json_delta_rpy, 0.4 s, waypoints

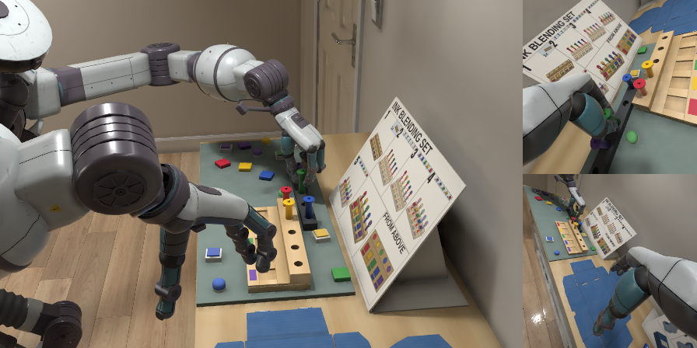R 499 -636 291, 0 0 -100, 87 50 0, 119, tips 21 -14 152, 30 130 154, 6 130 155. L 797 -26 70, 2 -1 -100, -64 77 -2, 2, tips 21 -40 153, 24 -71 154, 9 -54 90. Base. Camera 443 -1235 763, 18 86 -48, 98 -22 -3

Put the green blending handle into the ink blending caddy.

{"right": {"position": {"x": -0.2, "y": -0.1, "z": 0.1}, "thumb": {"thumb_x": -0.1, "thumb_y": 0.1, "thumb_z": 0.0}, "index": {"index_x": 0.0, "index_y": -0.1, "index_z": 0.0}}, "left": {"position": {"x": -13.0, "y": -31.3, "z": 68.5}, "grip": 0.00, "thumb": {"thumb_x": 1.0, "thumb_y": -10.9, "thumb_z": -2.9}, "index": {"index_x": 1.4, "index_y": 9.7, "index_z": -2.7}, "middle": {"middle_x": 0.0, "middle_y": 0.0, "middle_z": -6.2}}, "base": {"forward": 0.0, "left": 0.1, "turn_left": 0.0}}
